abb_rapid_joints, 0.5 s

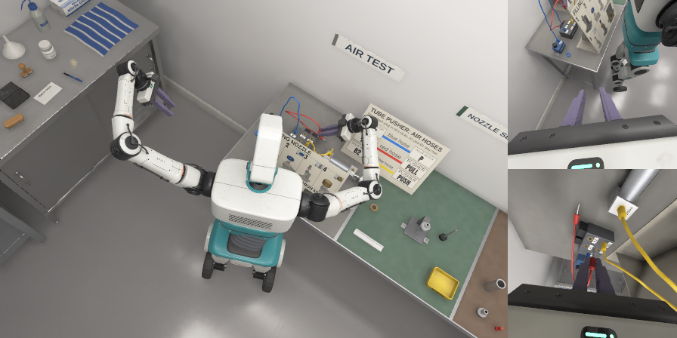R joints 55 52 -35 82 -77 91 -59, 526 -250 1014, 9 67 -74, -99 14 1, 15. L joints 9 131 -10 81 -19 100 -93, 335 428 1234, 4 -52 -86, -100 -9 0, 35. Torso joints 382. Base. Camera -527 5 2592, 44 2 -90, 20 -98 8
T_ROB_R: MoveAbsJ [55.5,51.9,-35.4,81.6,-77.1,91.4,-59.0], vmax, fine, tool0;
T_ROB_R: g_MoveTo 14.5;
T_ROB_L: MoveAbsJ [8.9,130.7,-10.0,81.1,-19.0,100.4,-93.1], vmax, fine, tool0;
T_ROB_L: g_MoveTo 34.5;
Set_torso [381.6];
Set_base [0.0,0.0,0.0];

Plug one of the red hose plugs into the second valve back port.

T_ROB_R: MoveAbsJ [55.9,47.6,-36.6,76.2,-77.3,91.5,-65.4], vmax, fine, tool0;
T_ROB_R: g_MoveTo 1.5;
T_ROB_L: MoveAbsJ [8.8,130.7,-9.9,81.1,-18.9,100.4,-93.2], vmax, fine, tool0;
